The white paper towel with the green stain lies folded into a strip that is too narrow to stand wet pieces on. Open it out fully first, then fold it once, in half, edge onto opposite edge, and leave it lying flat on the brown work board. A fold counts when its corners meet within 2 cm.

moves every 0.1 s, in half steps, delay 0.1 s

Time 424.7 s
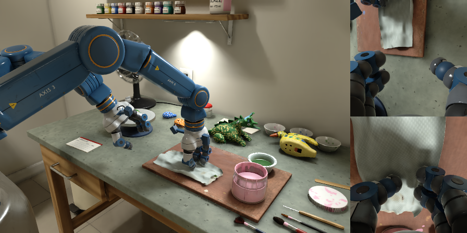C522 R516613434505600504563494578015t500480616i515518617m485518618e459521392 L468592437556582508449542425055t500539616i515462618m485462618e371540473

R500508502496500503500
R500504500
hold
hold
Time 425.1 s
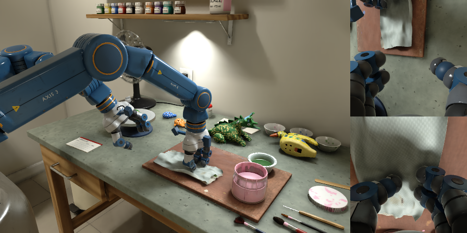C522 R516615434503600501563497578015t500480616i515518617m485518618e459524393 L468592437556582508449542425055t500539616i515462618m485462618e371540473

R500498500
R500492500
R500482500
R500474498504500497500
R497468496509500492500
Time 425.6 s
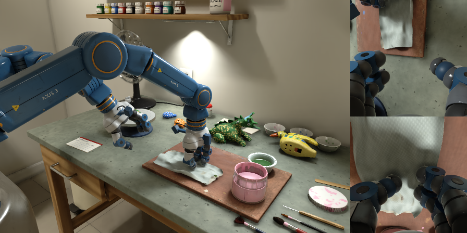C522 R516612434503600502563497578015t500480616i515518617m485518618e459523393 L468592437556582508449542425055t500539616i515462618m485462618e371540473

R495464493512500490500
R495470495511500492500
R495486497505500495500
hold
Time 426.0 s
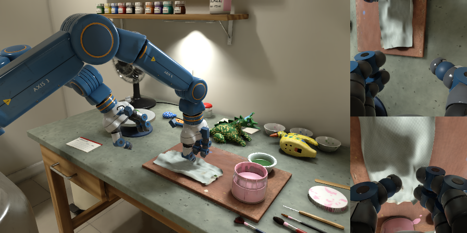C522 R515606433509599509562487577015t500480616i515518617m485518618e457514389 L468592437556582508449542425055t500539616i515462618m485462618e371540473

hold
R500498500
hold
R499498496502500500500t500497500i500503500m500503500
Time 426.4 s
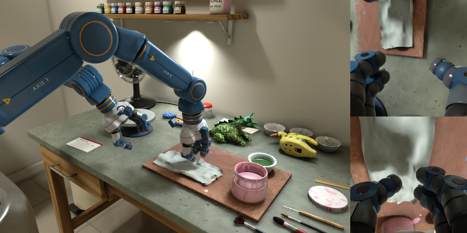C522 R515606433510599509562487577015t500480616i515518617m485518618e456513388 L468592437556582508449542425055t500539616i515462618m485462618e371540473

R490488477509500494500t500492500i500509500m500509500
R478478457518500487500t500488500i500512500m500512500
R470472447521500484500m500511500
R468472447519500484500
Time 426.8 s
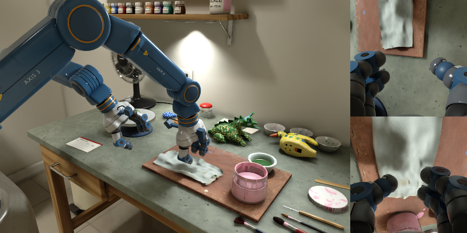C522 R512603427516597518561476575030t500473616i515525617m485525617e454506382 L468592437556582508449542425055t500539616i515462618m485462618e371540473

R470474448520498486500
R473474450520498486500
R472472446519500484500
R472474448521500484500
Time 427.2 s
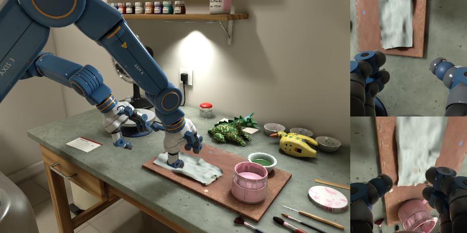C522 R506597416527590533556457571040t500468616i515530617m485530618e450494366 L468592437556582508449542425055t500539616i515462618m485462618e371540473

R473476452520500486500
R475478454518500489500
R482484469513500492500
R494492487
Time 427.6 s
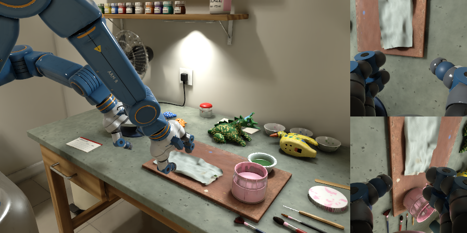C522 R500592405536582545551442563040t500468616i515530617m485531618e447489346 L468592437556582508449542425055t500539616i515462618m485462618e371540473

hold
hold
R501484496498500502500t500499500i500502500m500501500 L492484501502500502500i500499500
R501468492496500503500t500493500i500507500m500507500 L482468501t500506500i500494500m500494500e488482502
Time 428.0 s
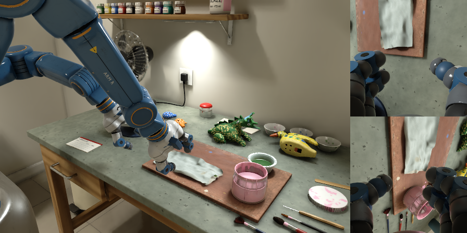C522 R500592405537581546551441563040t500468616i515530617m485531618e446488343 L468592438556582508449542425055t500539616i515462618m485462618e371540473

R499460494496500503500t500488500i500513500m500512500 L478460502502498502500t500512500i500488500m500488500e484480503
R499462494494500503500t500483500i500517500m500517500 L481462506t500512500i500488500m500488500
R503464491495500505500t500485500i500515500m500516500 L480464504500500502500
R501464494497500505500i500511500 L480462504500500502500m500495499
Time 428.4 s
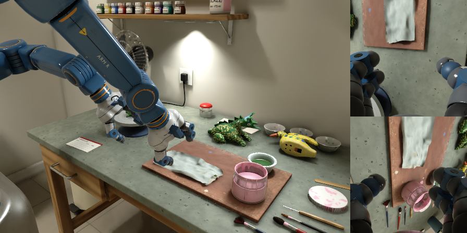C522 R500583403535583543552445565064t500456616i515542617m485542618e440485343 L463584438555583510449542425074t500549616i515453618m485453618e368536473

R501464494496500503500 L480464504501498504500
R501464494494500503500 L480464504503498504500
R501462494494500503500 L480464504
R501466494496500503500 L480466504e484484501
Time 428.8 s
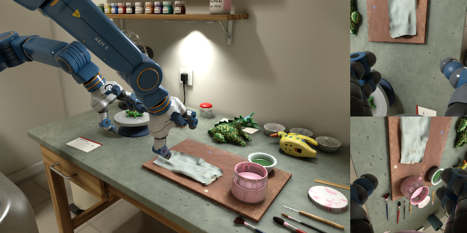C522 R501575402532586540554448567079t500449616i515550617m485550618e436482341 L459576439553584511449542425079t500552616i515450618m485450617e364530473

R501478496 L488478502500498502500e492492501
hold
R500500500
L500500500
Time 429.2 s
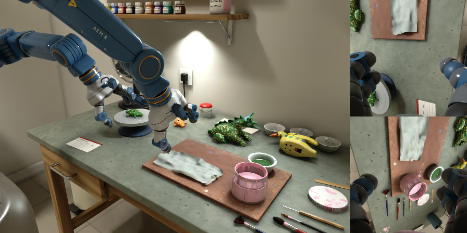C522 R501572401532586539554450567080t500448616i515550617m485551618e434481339 L457572440553584512450542425080t500552616i515450618m485449617e362528473

hold
hold
hold
hold
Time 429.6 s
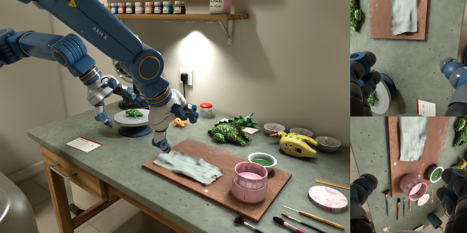C522 R501572401532586539554450567080t500448616i515550617m485551618e434481339 L457572440553584512450542425080t500552616i515450618m485449617e362528473

hold
hold
hold
hold
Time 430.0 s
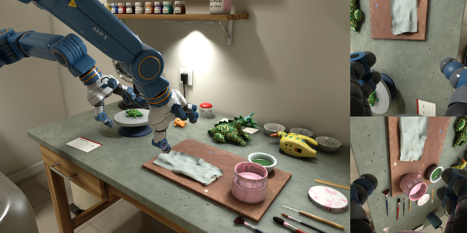C522 R501572401532586539554450567080t500448616i515550617m485551618e434481339 L457572440553584512450542425080t500552616i515450618m485449617e362528473

hold
hold
hold
hold
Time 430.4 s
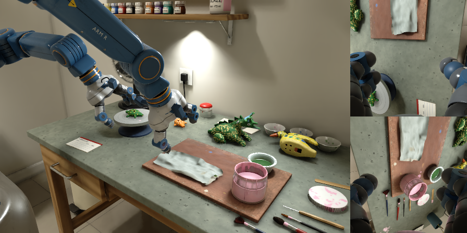C522 R501572401532586539554450567080t500448616i515550617m485551618e434481339 L457572440553584512450542425080t500552616i515450618m485449617e362528473

done
